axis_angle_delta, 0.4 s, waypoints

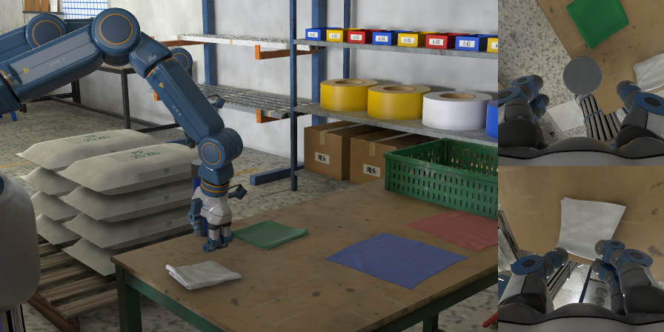R 450 -374 106, 1 31 -95, -3 -95 -31, 32, tips 0 -28 116, 15 26 117, -15 26 117. L 615 -121 241, 19 -10 -98, -46 -89 0, 92, tips 0 58 116, 15 -57 118, -15 -57 118. Camera -348 -1527 633, 60 76 -26, 78 -63 -2

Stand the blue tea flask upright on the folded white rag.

right position: 0.0 -6.6 3.0; rotation: -1.00 0.03 0.00 5.2; gripper: 3.6; thumb: 0.0 -0.2 0.0; index: 0.0 0.2 0.0; middle: 0.0 0.2 0.0
left position: 0.1 -0.3 -5.7; rotation: -0.47 -0.88 -0.02 1.7; gripper: 8.9; thumb: 0.0 -0.2 0.0; index: 0.0 0.1 0.0; middle: 0.0 0.1 0.0
